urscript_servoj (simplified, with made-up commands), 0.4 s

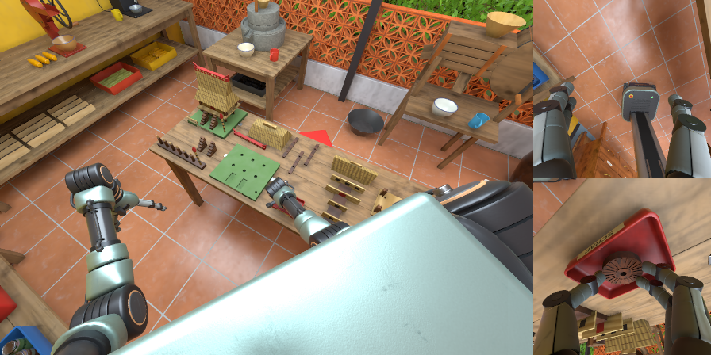R joints 11 -1 55 -23 -63 9, 453 -310 793, 7 -34 -94, 100 4 6, 45, tips 0 -31 145, 12 34 146, -12 27 146. L joints 24 0 80 0 -104 90, 545 237 1011, 0 0 -100, 0 -100 0, 126, tips 0 75 145, 12 -74 147, -12 -74 147. Torso joints 933. Base. Head -26 57. Camera 118 -31 1680, 48 -24 -84, -44 -90 0
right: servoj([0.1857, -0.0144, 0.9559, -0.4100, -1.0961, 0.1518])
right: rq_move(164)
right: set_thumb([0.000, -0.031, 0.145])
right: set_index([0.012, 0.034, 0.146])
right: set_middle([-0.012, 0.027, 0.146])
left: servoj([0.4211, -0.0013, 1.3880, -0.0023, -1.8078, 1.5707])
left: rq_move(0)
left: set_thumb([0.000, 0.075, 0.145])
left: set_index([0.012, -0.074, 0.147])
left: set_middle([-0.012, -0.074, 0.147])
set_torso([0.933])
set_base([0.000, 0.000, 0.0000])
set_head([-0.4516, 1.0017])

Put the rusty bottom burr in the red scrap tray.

right: servoj([0.2130, -0.0123, 0.8858, -0.4159, -1.0543, 0.1705])
right: rq_move(193)
right: set_thumb([0.000, -0.013, 0.139])
right: set_index([0.012, 0.017, 0.143])
right: set_middle([-0.012, 0.013, 0.140])
left: servoj([0.4222, -0.0017, 1.3853, -0.0026, -1.8071, 1.5707])
set_base([0.000, 0.000, 0.0002])
